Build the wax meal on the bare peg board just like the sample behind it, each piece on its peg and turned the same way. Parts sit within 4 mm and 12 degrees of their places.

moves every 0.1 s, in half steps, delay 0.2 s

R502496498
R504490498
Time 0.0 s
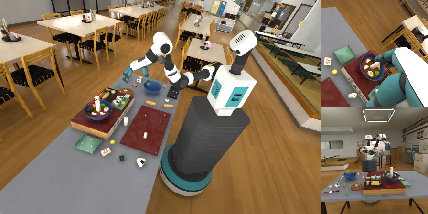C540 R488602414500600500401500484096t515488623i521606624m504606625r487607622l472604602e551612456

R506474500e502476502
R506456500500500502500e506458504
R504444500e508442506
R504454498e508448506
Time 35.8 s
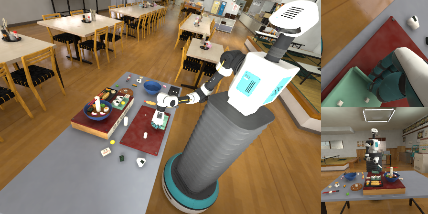C540 R532700434499597523489522403000t514538624i520553625m501551626r487549622l472549610e605647476

Rm502487492
Rm501488493
hold
hold
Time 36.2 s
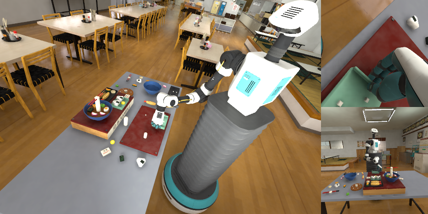C540 R532700434499597522489522403000t514538624i520553625m504551626r487549622l472549610e605647476

Rm504485491
R502494498
R502490500496500502500
R500488502490500505500t499536480m502488493
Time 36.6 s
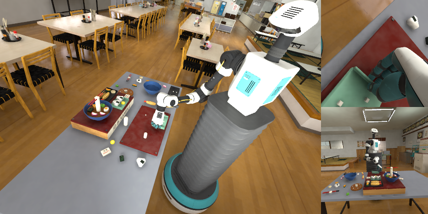C540 R532700434499597522489522403000t514538624i520553625m503551626r487549622l472549610e605647476

R498492502490500505500
R500500500m500490495r501496498
R500506496t500537479m496494497
R502510496
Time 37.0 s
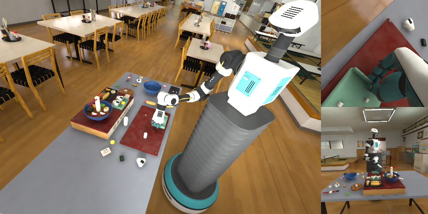C540 R531699435497598517488517402000t514538624i521552625m509552626r487550623l472549610e606646481

R500512498m499490495
R500496498500500500500t502536480m501488493r501494497
hold
hold
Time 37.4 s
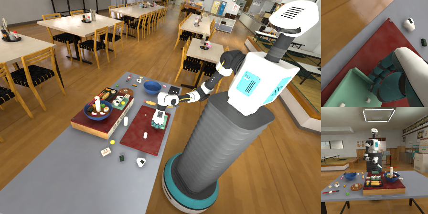C540 R531700434496598518488517402000t513539623i520553625m505552626r487551623l472549610e606646480

Rm497491496
hold
hold
Rt503536480m500488493
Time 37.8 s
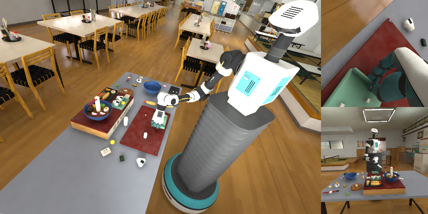C540 R531699434497598517488517402000t513538623i520553625m507552626r486550623l472549610e606646480

R500496498498500500500
R500492498
R502490500496506504500
R502490500494512508500
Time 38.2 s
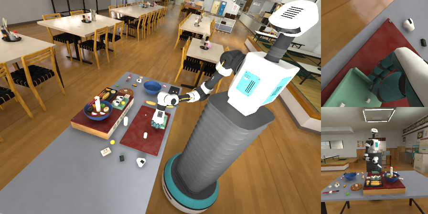C540 R531699434497599517488516402000t513538623i520553625m505552626r486550623l472549610e606646481

R502496500494510508500
R502504498
R502510498
R500512498
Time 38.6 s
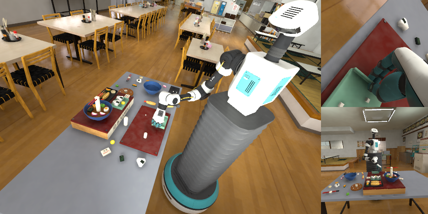C540 R531698434494599513482512402000t513538623i520553625m505552626r486550622l472549610e608645484

R500496498t504536480m500489494r502493497
hold
hold
hold
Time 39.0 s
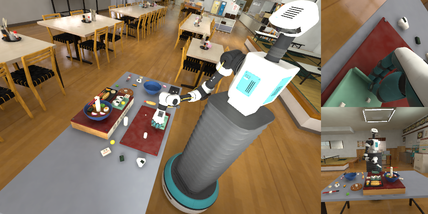C540 R531699434494599514482512402000t513539623i520553625m506552626r486550623l472549610e608646483

hold
Rt505536480
hold
R500496500
R502494500
R500494500
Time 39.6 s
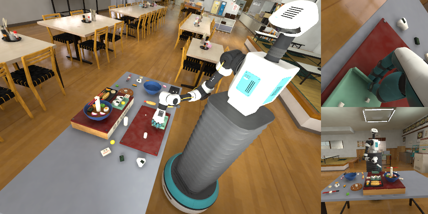C540 R531699434494599513482512402000t514539623i520553625m507552626r487550623l472549610e608645483

R500494500498498498500
R498498500
R500504500
R500510498
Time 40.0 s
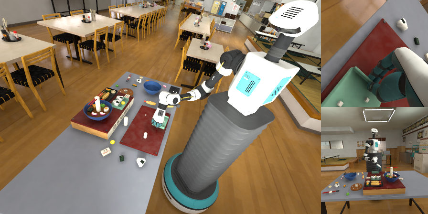C540 R531698435494599512483511402000t514538624i520553625m507552626r487549622l472549610e608645485

R502512498
R500496498t505536481m498488494r502493497
hold
R500494500
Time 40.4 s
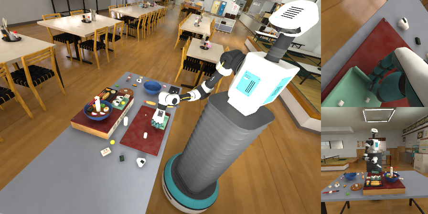C540 R531700435494599513483512402000t514539623i520554625m507552626r487549623l472549610e608645484

hold
hold
hold
hold
R502498498
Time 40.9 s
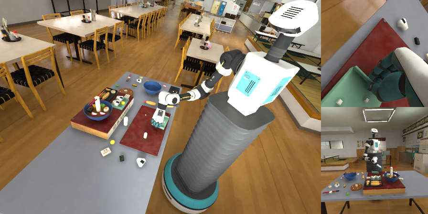C540 R531699435494599512483511402000t515538624i520553625m503551626r488548622l472549610e607645485

R502494498
R502492498500494498500
R500494496498486494500
R500500496498484494500
R498504496
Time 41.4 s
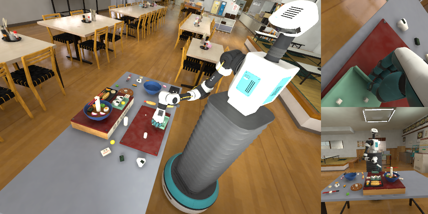C540 R532698435495599512486511402000t515538624i520553625m503550625r488547622l472549610e606645485

R500508498
R502510498
R502512498
R500494498
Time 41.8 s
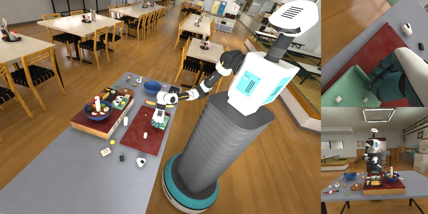C540 R531699434496599512492511401000t516539624i520554625m503550625r488546622l472549610e604645484

hold
hold
hold
hold
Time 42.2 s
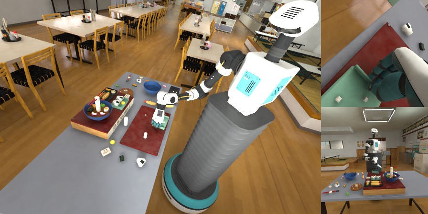C540 R531699434497599512492511401000t516539624i520554626m503550626r488547622l472549610e604645484

hold
R502498500
R502494500
R502492500498496500500
R500492500496488502500
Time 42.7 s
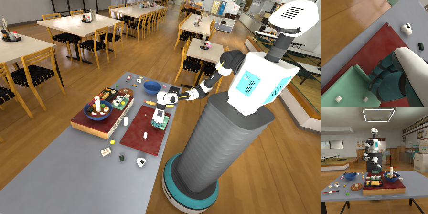C540 R531699434497599511492511401000t516539624i520554626m503550626r488547622l472549610e604645484

R500496500494486502500
R500502500
R500506500t503535481i499474486m502491495r500497498
R500510498
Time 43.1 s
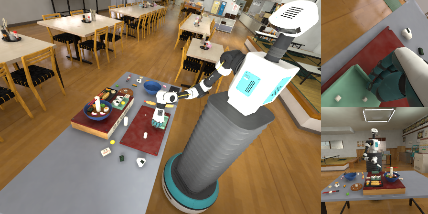C540 R531698435495600508499508400000t516539624i520554626m503550625r488546621l472549610e603643487

R502512498
R500494500
hold
hold
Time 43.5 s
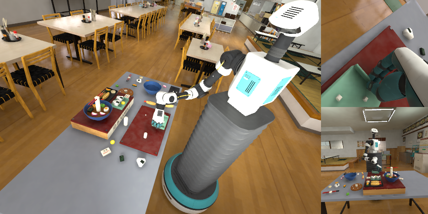C540 R531700434495600509499509400000t516539623i520555626m506551626r487547621l472549610e603644486

R502498498
hold
Rt501534481m499490494r501498499
R500494498
